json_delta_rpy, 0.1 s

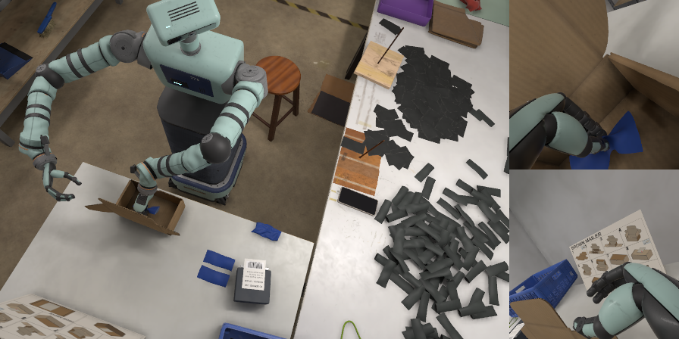R 619 -181 998, -3 97 -24, 100 3 -1, 31, tips 13 17 104, 18 61 105, 4 61 105. L 565 -19 788, 0 1 -100, -100 3 0, 0, tips 12 -31 105, 16 -42 105, 3 -42 106. Base. Camera 819 379 1992, -42 -4 -91, -30 95 10

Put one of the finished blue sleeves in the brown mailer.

{"left": {"position": {"x": -0.2, "y": -0.4, "z": -6.3}}}
